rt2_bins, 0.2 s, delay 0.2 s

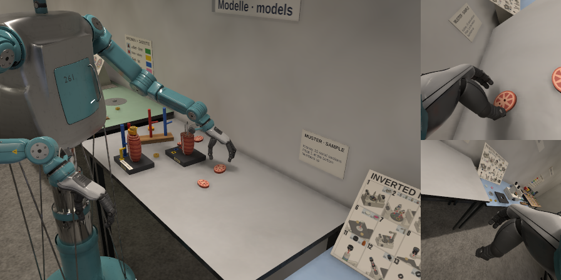R 367 -370 176, 1 0 -100, 100 0 1, 65, tips 15 7 125, 21 87 126, 4 87 125. L 559 282 60, 1 0 -100, -100 -4 -1, 64, tips 15 -7 125, 21 -87 126, 4 -86 126. Base. Camera 851 -1048 750, -22 89 -41, 97 25 0

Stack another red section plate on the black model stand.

0 128 128 128 128 128 128 81 128 128 128 128 128 128 128 128 128 128 128 124 128 128 128 85 128 128 128 128 128 128 128 128 128 128 128 128
